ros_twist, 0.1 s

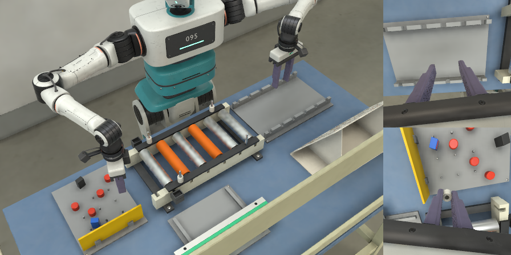R 453 -438 121, 1 -1 -100, -97 24 -1, 18. L 331 296 159, 0 0 -100, 16 -99 0, 52. Base. Camera 1257 -589 1248, -60 31 -74, 48 88 -2

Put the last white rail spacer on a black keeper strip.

right_twist: {linear: {x: -0.083, y: 0.160, z: 0.062}, angular: {x: -0.01, y: -0.01, z: -0.72}}
right_gripper: {position: 0.010}
left_twist: {linear: {x: 0.000, y: 0.000, z: 0.000}, angular: {x: 0.00, y: 0.00, z: 0.00}}
left_gripper: {position: 0.051}
cmd_vel: {linear: {x: 0.000, y: 0.000}, angular: {z: 0.00}}
